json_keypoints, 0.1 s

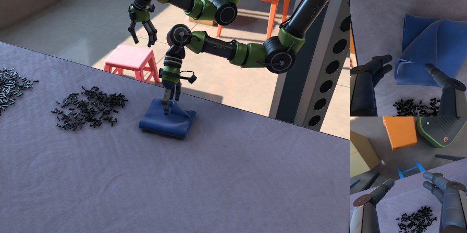R 561 -236 851, -9 13 -99, -56 81 16, 60, tips 0 -39 146, 12 38 146, -12 38 147. L 568 114 780, 1 -1 -100, 61 79 0, 69, tips 0 44 146, 12 -42 147, -12 -43 147. Camera 927 1075 1536, -29 -73 -62, -94 35 3
{"right": {"points": [572.2, -251.8, 969.8, 583.7, -268.7, 844.9, 538.6, -203.9, 857.7], "thumb": [0.0, -39.2, 145.8], "index": [11.5, 37.8, 146.4], "middle": [-11.5, 38.0, 146.5]}, "left": {"points": [567.3, 114.4, 899.8, 595.4, 148.9, 779.8, 540.7, 78.4, 779.9], "thumb": [0.0, 43.7, 145.7], "index": [11.5, -42.4, 146.6], "middle": [-11.5, -42.7, 146.7]}}

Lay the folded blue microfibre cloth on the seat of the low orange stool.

{"right": {"points": [571.9, -251.8, 970.2, 583.3, -268.8, 845.3, 538.0, -203.6, 858.1], "thumb": [0.0, -39.7, 145.8], "index": [11.5, 37.7, 146.5], "middle": [-11.5, 38.4, 146.5]}, "left": {"points": [524.9, 106.6, 904.2, 552.1, 142.1, 784.1, 497.1, 71.2, 784.3], "thumb": [0.0, 44.0, 145.7], "index": [11.5, -42.8, 146.6], "middle": [-11.5, -43.0, 146.7]}}
